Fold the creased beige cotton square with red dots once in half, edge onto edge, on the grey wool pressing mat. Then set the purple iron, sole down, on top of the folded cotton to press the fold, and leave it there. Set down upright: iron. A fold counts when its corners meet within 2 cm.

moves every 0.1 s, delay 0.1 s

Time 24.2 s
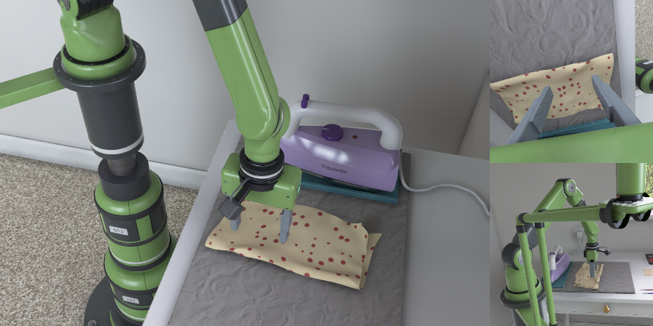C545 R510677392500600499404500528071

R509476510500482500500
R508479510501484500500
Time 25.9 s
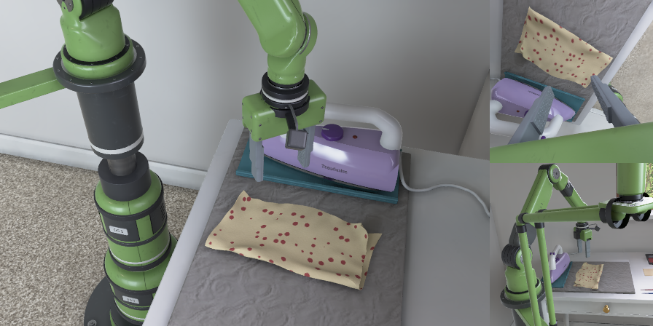C545 R518653403500600499410500455068

R509487514501482500500
R510489515501482500500
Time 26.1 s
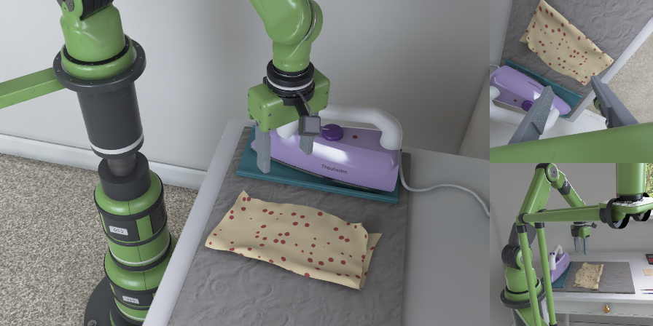C545 R519651405500600499416500446068

R511491518500482500500
R513492521500481500500
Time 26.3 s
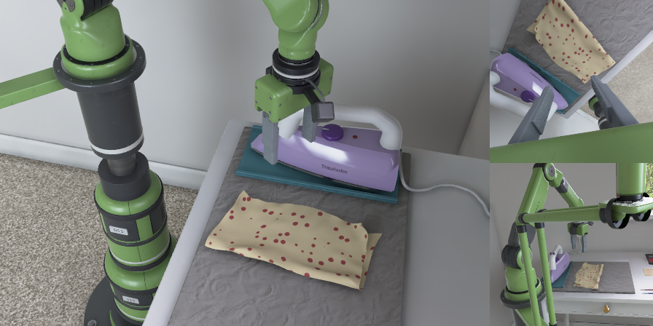C545 R522648409500600500426500433068

R515495524500482500500
R518498528500482500500
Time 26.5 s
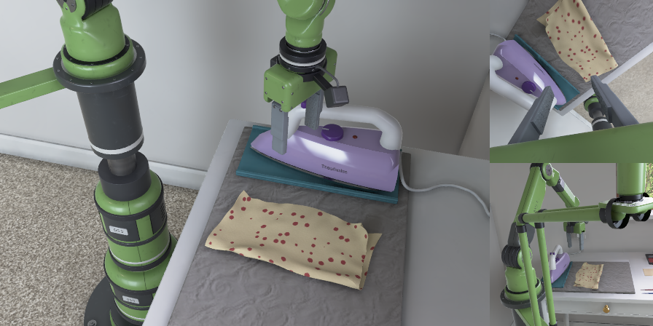C545 R525646414500600500436500423068

R522500534501482500500
R525502539501482500500
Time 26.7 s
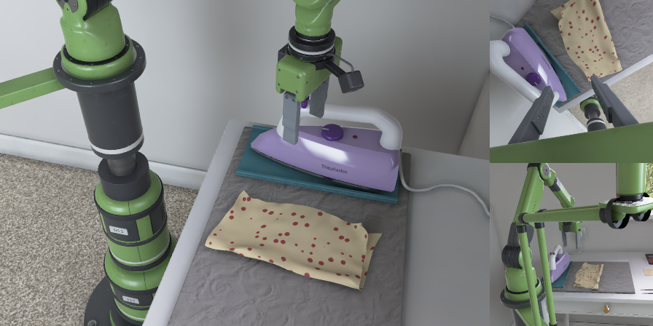C545 R528646419500600500444500417068

R526504541500482500500
R524504539500483500500
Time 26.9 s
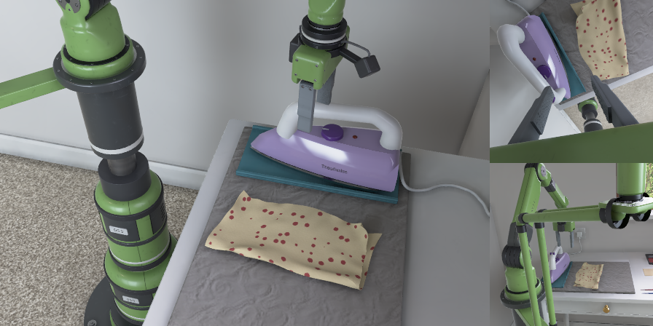C545 R534647429500600500459500409068

R520503532501486500500
R515502524501490499500
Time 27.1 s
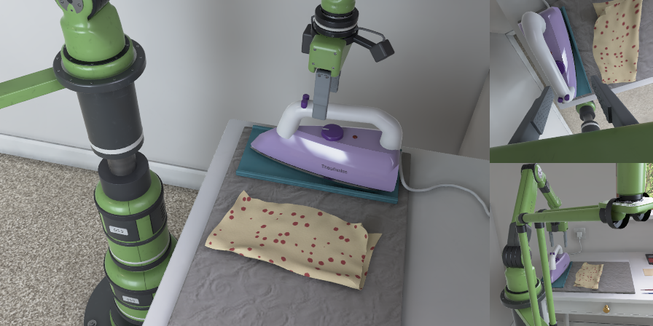C545 R539648437500600500470500405068

R508501513
R503500504
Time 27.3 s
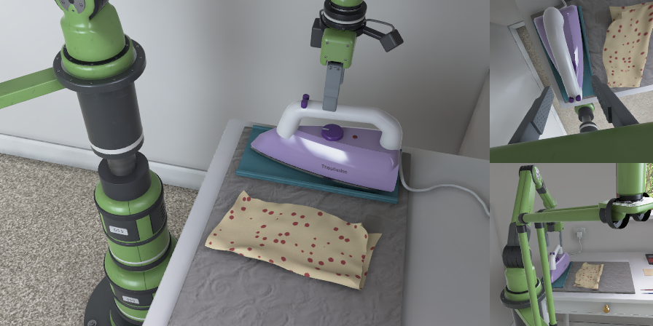C545 R541648440500600500475500403068

R501500500500500500500
R500500500
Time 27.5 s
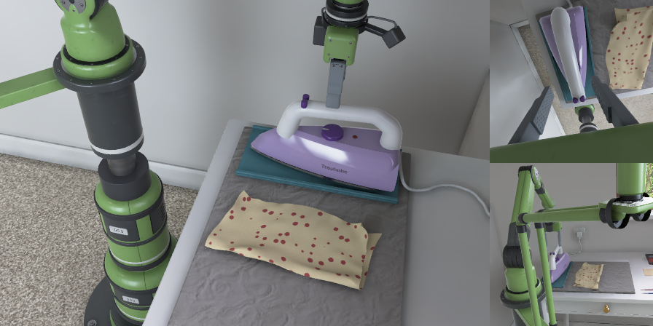C545 R542648441501600501476501403068

hold
R499502500
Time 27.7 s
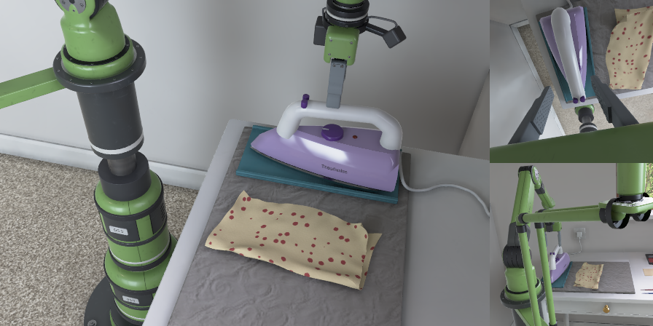C545 R542648442500600500476500403068

R500511499
R500521499
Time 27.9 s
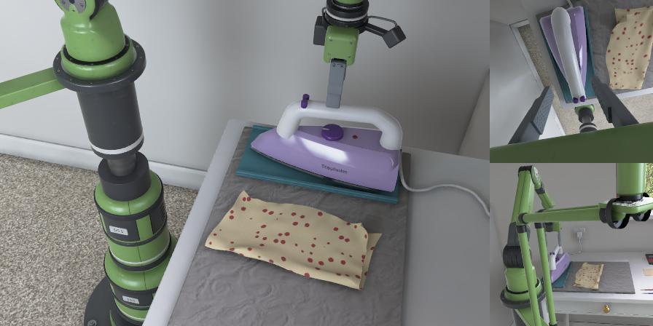C545 R542648442500600500476501403068

R500528498500501500500
R499530498
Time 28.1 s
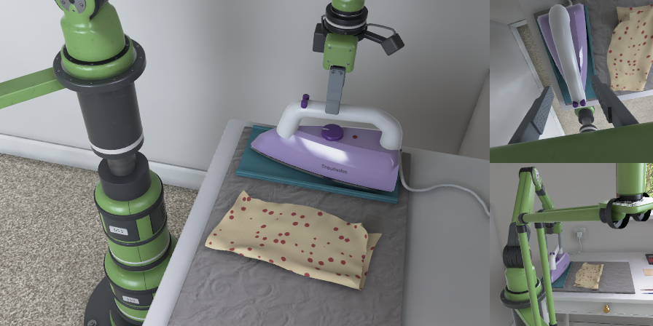C545 R542652441500600500476500403068

R499526498
R499520499
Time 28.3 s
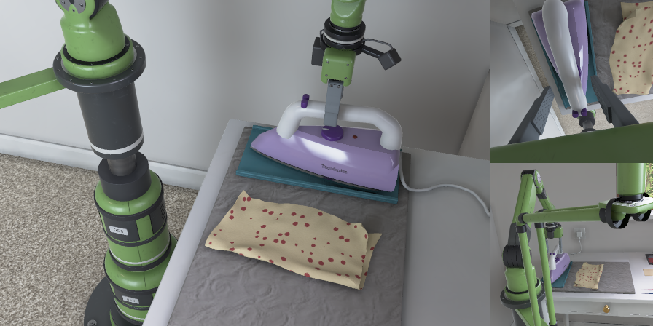C545 R542660441500600501475501403068

R500511500
hold
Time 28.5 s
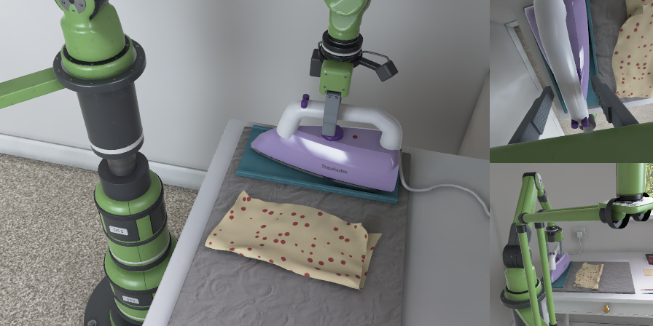C545 R542664441500600501475501403068

hold
hold
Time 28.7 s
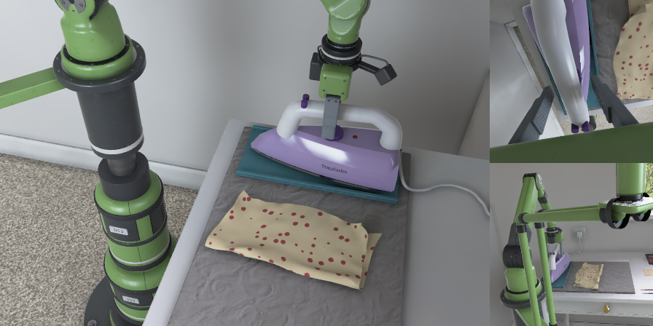C545 R542664441500600501475501403068

R500500499500500500460
R500500499500500500460
R500500500500500500460
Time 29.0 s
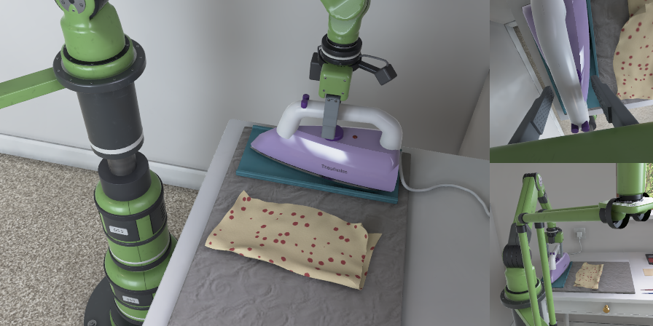C545 R542664440500600501475501403068

hold
R500500500500500500460
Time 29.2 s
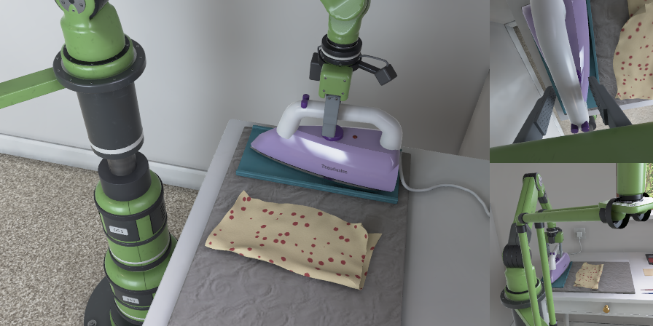C545 R542664441500600501475501403053

R500500500500500500460
R500500500500500500468
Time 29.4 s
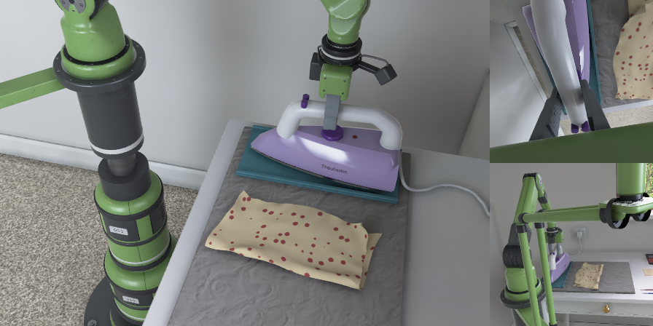C545 R542664440500600501475501403029

hold
hold
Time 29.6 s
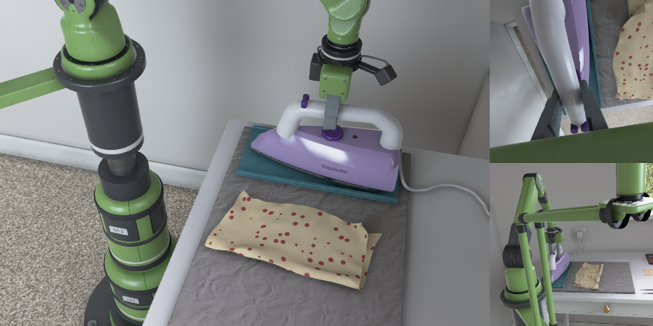C545 R542664440500600501475501403029

hold
R500491501
R500482500
R499470497
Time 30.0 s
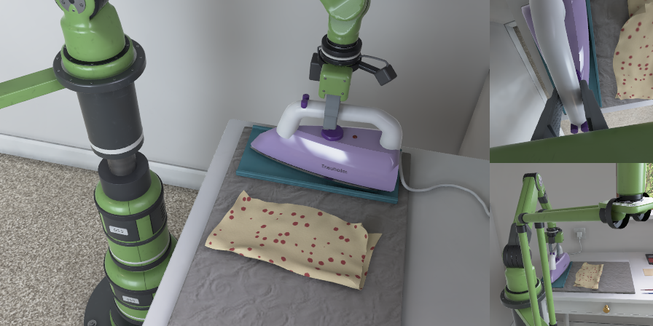C545 R541663441499600501475501403029

R497464491499501499500
R489465482500504500500
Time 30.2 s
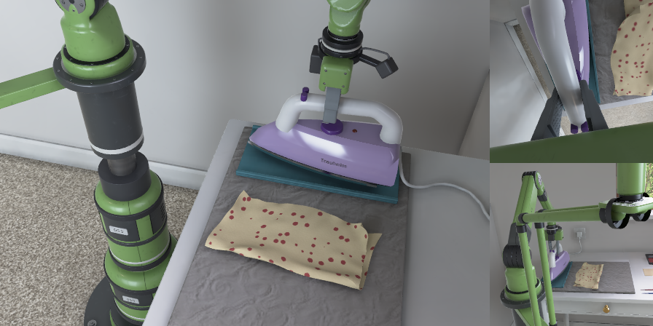C545 R541659440499600501475501403029

R482473473501507502500
R476485468501509502500
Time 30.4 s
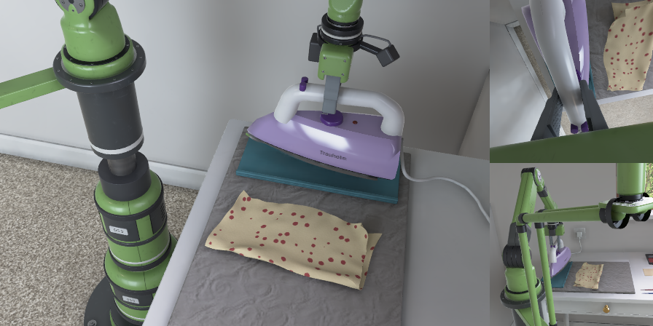C545 R539652437499600501473500404029

R475492465500509502500
R474495465500508503500
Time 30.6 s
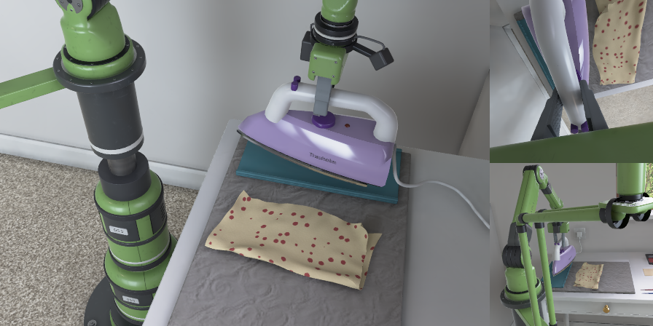C545 R534649430497600502467501406029

R475495465501508503500
R476495467501510502500
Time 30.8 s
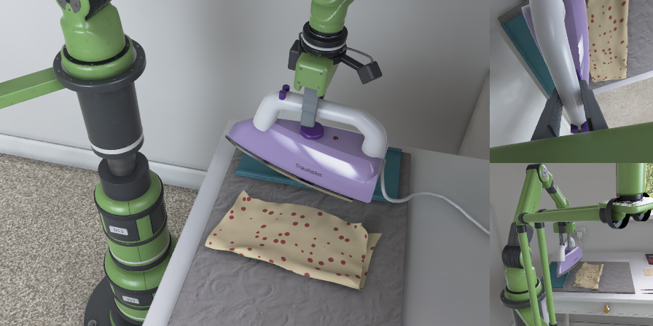C545 R529649423495600502461500408029

R477497469501511503500
R480504473501507503500
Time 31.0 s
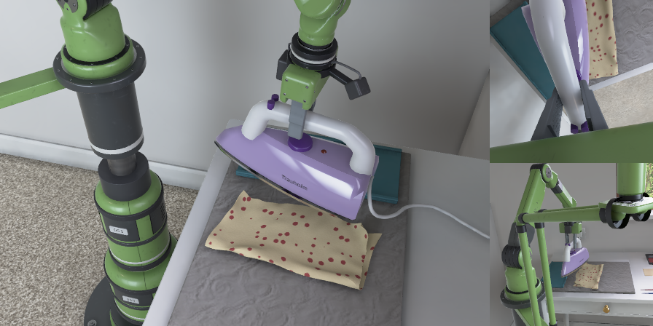C545 R522648414493600504453501412029

R484513477501503502500
R490517485
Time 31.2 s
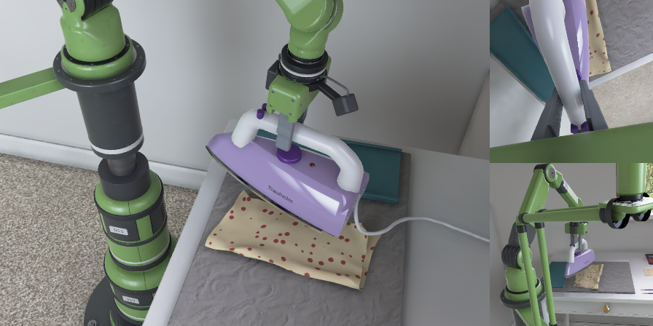C545 R518651408492600506450501414029

R495515494500501502500
R498508498
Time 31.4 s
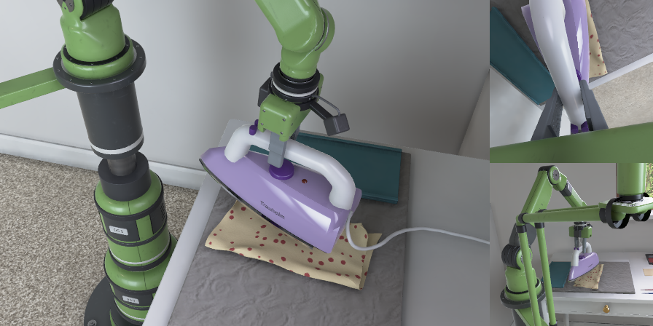C545 R516655406492599506449501414029

R500500499500500501500
hold
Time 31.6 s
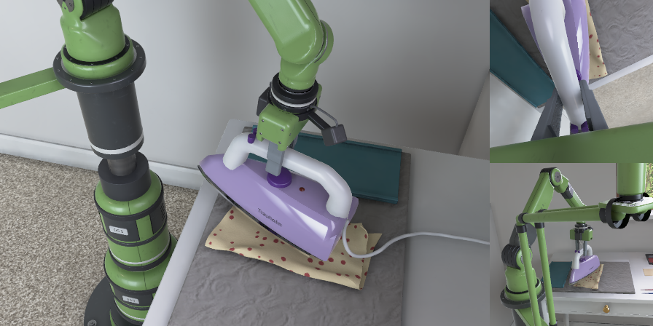C545 R516657405490599506449500414029

hold
R503500500
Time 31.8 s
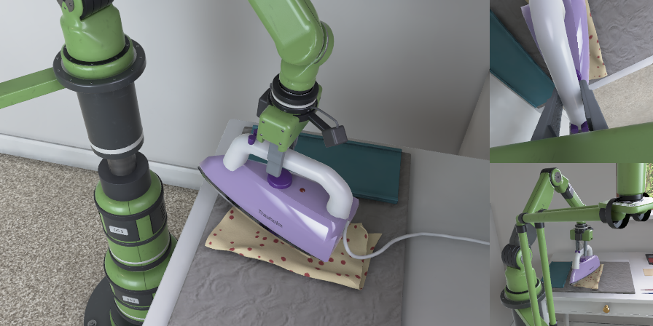C545 R516657405491599506449500414029

R506504498501501501500
R509505497
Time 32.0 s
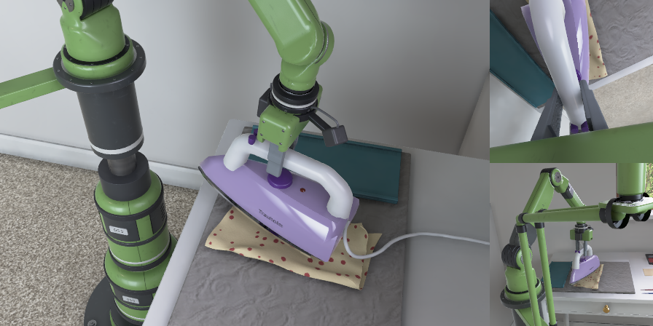C545 R517658405491599506449500414029

R510503497
R512500497
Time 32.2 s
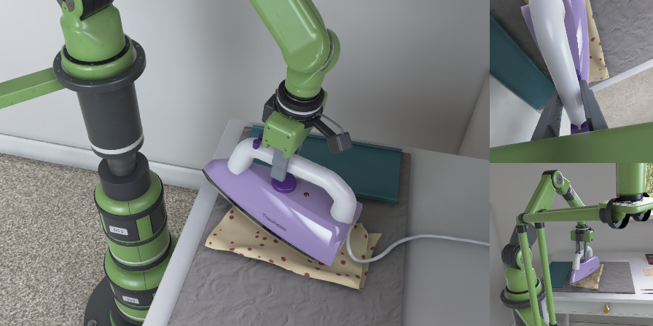C545 R519660404490599507449501414029

R512498497
R513496497499500499500
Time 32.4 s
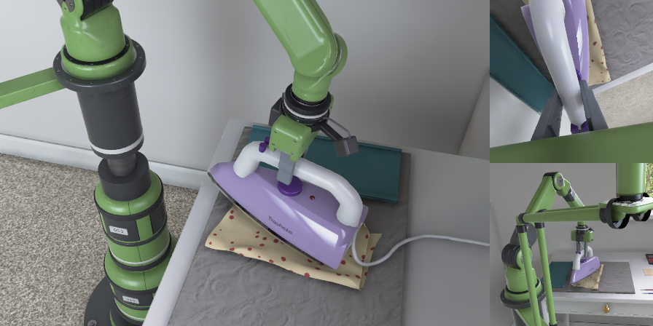C545 R522660404490599507448501414029

R512497498
R508497499
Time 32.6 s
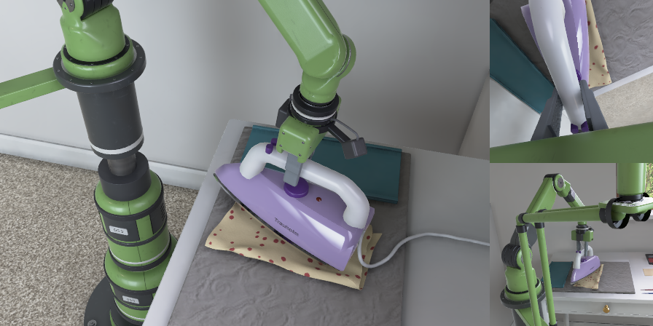C545 R524660403491599506449500414029

hold
hold
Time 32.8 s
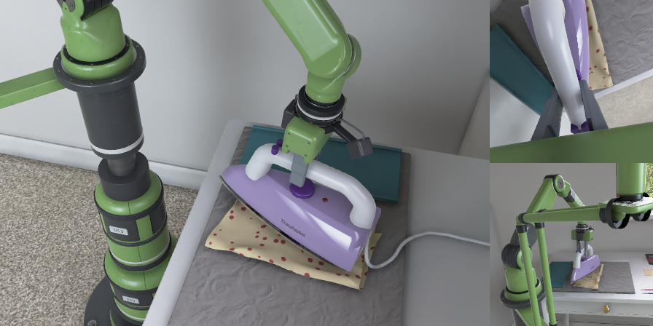C545 R526661403491599506448500414029

hold
R505497498501499500500
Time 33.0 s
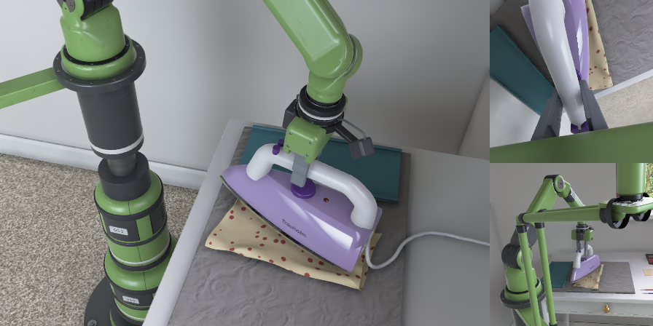C545 R526661403491599506448500414029

R510498496
R513499495500499499500
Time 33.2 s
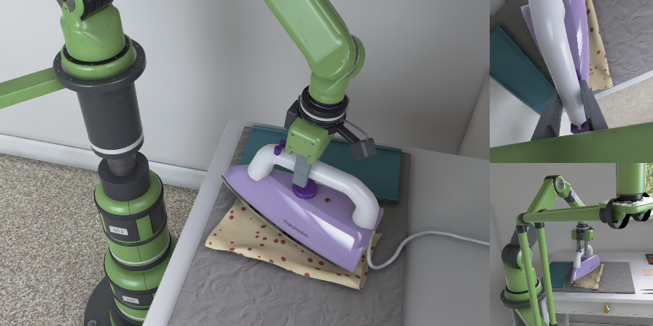C545 R528661402491599506449501414029

R513500496
R512501497500499498500
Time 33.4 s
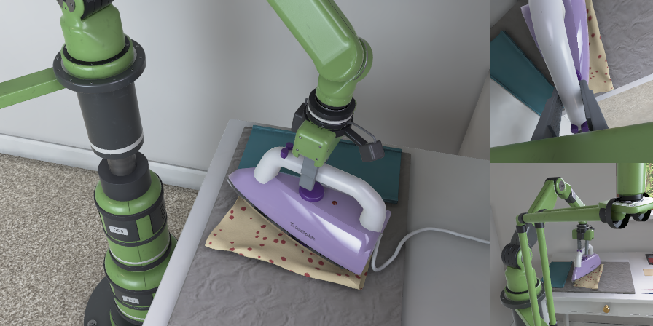C545 R530661401492600506449501414029

R509502499500499498500
R504502501499500497500
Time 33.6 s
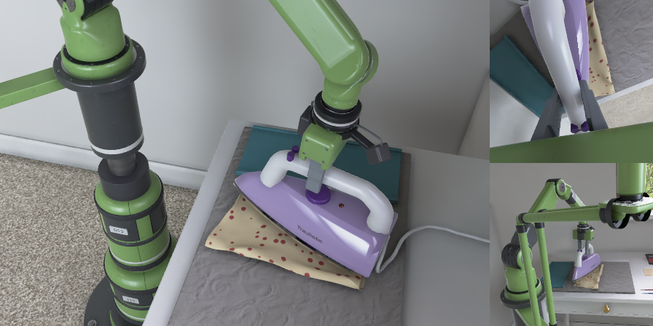C545 R532662401494600505449501414029

R500502502498500496500
R497502503498500496500
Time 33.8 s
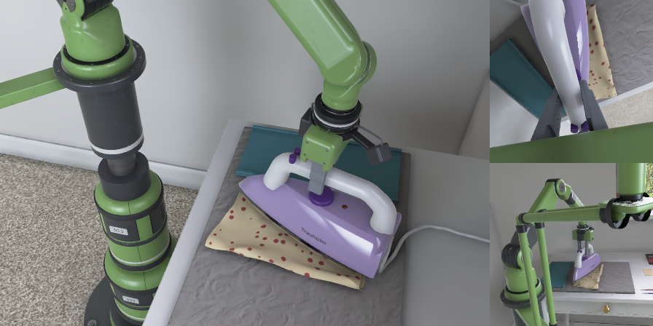C545 R533663401496600504449501414029

R497502503499500497500
R498502502
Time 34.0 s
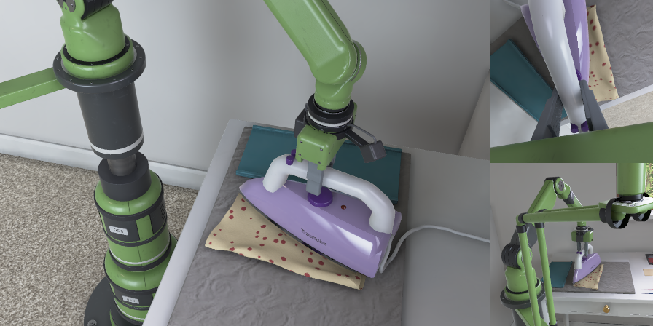C545 R532664402499600502449501414029

R499501501500499499500
hold
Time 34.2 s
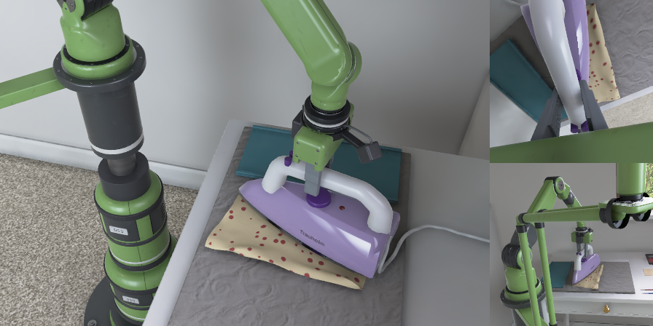C545 R532665402500600502449501414029

R500499500
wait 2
R500502500500500499539
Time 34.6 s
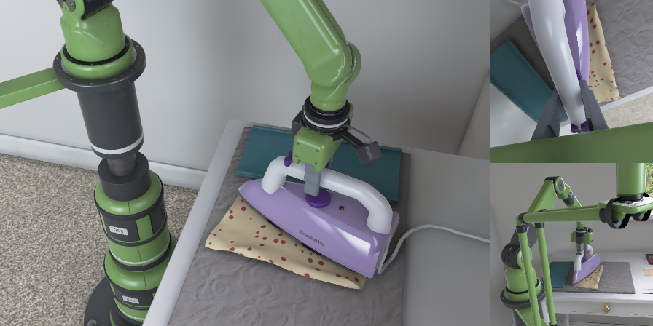C545 R532665402500600502449501414029

R500503500
hold
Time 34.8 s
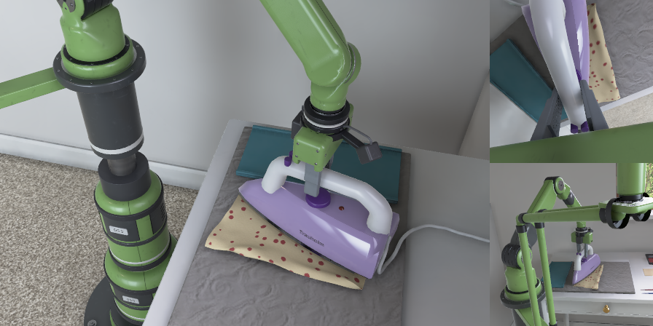C545 R532666402501600501449501414039

hold
R500499500
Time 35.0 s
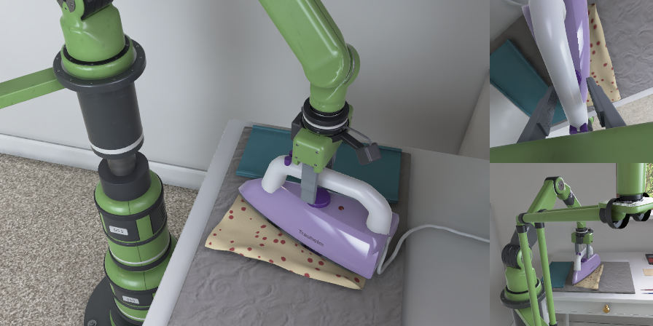C545 R532666402501600501449502414059

R500497500
R500491500
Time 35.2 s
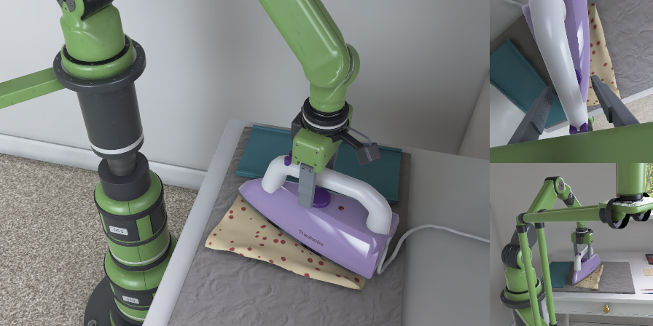C545 R532665402501600502449502414068

R500484500
R500474500
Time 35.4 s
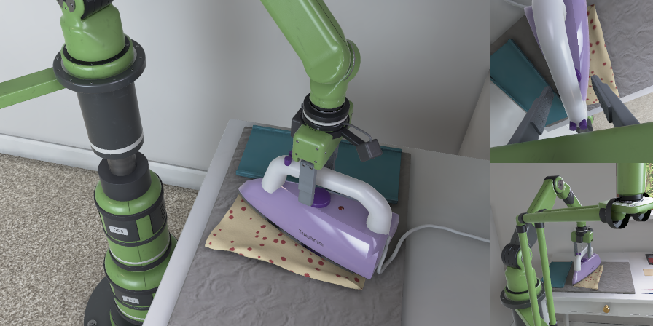C545 R532662402501600501449502414068

R499467500
R497463501
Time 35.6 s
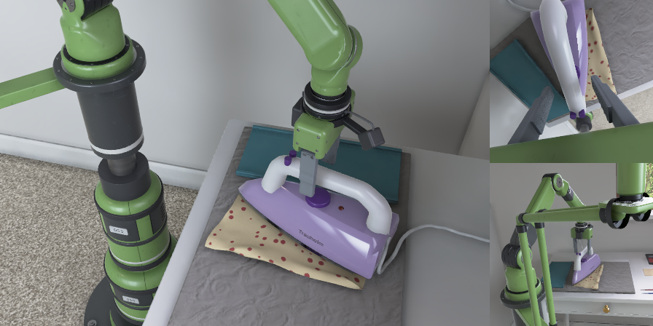C545 R532657402501600501449502414068

R494461503
R490462504
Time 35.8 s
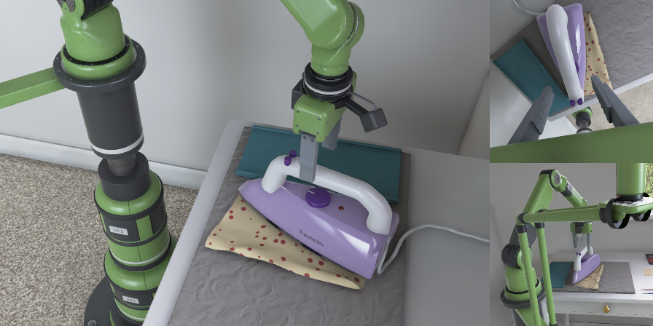C545 R531649402501600501449502414068

R486467505
R486474505
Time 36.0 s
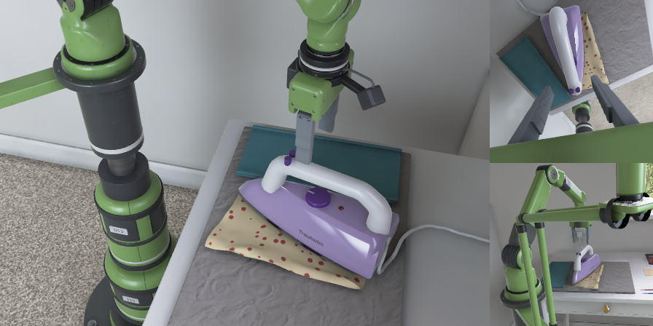C545 R529641403501600501449502414068

R489480505
R494490503
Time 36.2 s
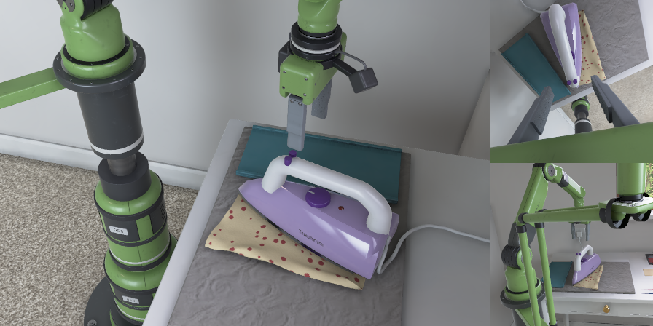C545 R526636404501600501449502414068

hold
hold
